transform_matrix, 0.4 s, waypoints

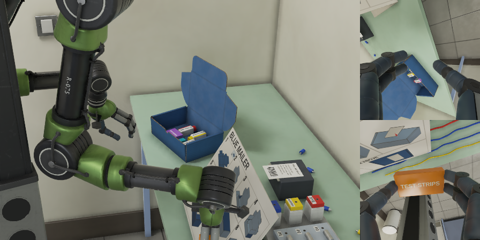R 279 -305 171, -5 4 -100, -49 -87 -1, 67, tips 0 -42 145, 12 42 146, -12 42 146. L 269 229 198, 53 -12 -84, -61 63 -48, 40, tips 0 29 145, 12 -28 146, -12 -27 146. Base. Camera -203 -1137 1043, 39 79 -48, 90 -44 0
right matrix: 0.870 -0.490 -0.050 0.279 -0.489 -0.871 0.039 -0.305 -0.062 -0.010 -0.998 0.171; gripper: 0.067; thumb: 0.000 -0.042 0.145; index: 0.012 0.042 0.146; middle: -0.012 0.042 0.146
left matrix: -0.582 -0.612 0.535 0.269 -0.770 0.627 -0.120 0.229 -0.262 -0.482 -0.836 0.198; gripper: 0.040; thumb: 0.000 0.029 0.145; index: 0.012 -0.028 0.146; middle: -0.012 -0.027 0.146
base: 0.000 0.000 0.000

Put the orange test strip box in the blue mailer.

right matrix: 0.994 -0.076 -0.073 0.298 -0.070 -0.994 0.080 -0.202 -0.078 -0.075 -0.994 0.178; gripper: 0.052; thumb: 0.000 -0.014 0.138; index: 0.012 0.016 0.142; middle: -0.012 0.017 0.142
left matrix: -0.583 -0.612 0.534 0.269 -0.769 0.627 -0.120 0.229 -0.262 -0.481 -0.837 0.198; index: 0.012 -0.027 0.146; middle: -0.012 -0.028 0.146
